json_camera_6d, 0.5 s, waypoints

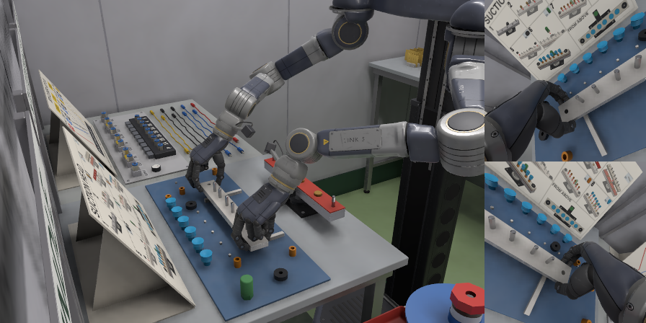R -93 62 1203, 3 90 44, -90 22 -37, 39, tips 15 19 124, 24 73 125, 6 73 125, -10 40 61, -21 40 55. L 29 172 971, 4 89 45, 90 -22 37, 39, tips 15 -19 124, 24 -73 125, 6 -73 125, -10 -40 61, -21 -40 55. Base. Camera 625, -3 -89 -45
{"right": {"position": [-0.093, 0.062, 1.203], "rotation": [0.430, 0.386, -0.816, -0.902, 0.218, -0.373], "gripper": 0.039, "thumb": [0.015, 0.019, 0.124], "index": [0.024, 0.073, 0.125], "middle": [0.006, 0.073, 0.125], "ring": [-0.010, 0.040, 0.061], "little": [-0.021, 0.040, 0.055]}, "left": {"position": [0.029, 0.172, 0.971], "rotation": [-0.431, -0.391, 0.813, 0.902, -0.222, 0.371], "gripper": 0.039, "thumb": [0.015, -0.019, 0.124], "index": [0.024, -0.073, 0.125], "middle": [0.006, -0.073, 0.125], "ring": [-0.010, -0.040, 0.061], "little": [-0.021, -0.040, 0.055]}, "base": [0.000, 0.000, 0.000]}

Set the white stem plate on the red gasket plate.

{"right": {"position": [-0.025, -0.003, 1.208], "rotation": [0.430, 0.387, -0.816, -0.902, 0.217, -0.373], "gripper": 0.024, "thumb": [0.016, 0.040, 0.120], "index": [0.023, 0.062, 0.123], "middle": [0.005, 0.063, 0.122], "ring": [-0.010, 0.041, 0.056], "little": [-0.021, 0.040, 0.052]}, "left": {"position": [0.097, 0.108, 0.977], "rotation": [-0.431, -0.391, 0.813, 0.902, -0.222, 0.372], "gripper": 0.024, "thumb": [0.017, -0.040, 0.120], "index": [0.023, -0.062, 0.123], "middle": [0.006, -0.063, 0.122], "ring": [-0.010, -0.041, 0.057], "little": [-0.021, -0.041, 0.052]}, "base": [0.000, 0.000, 0.000]}
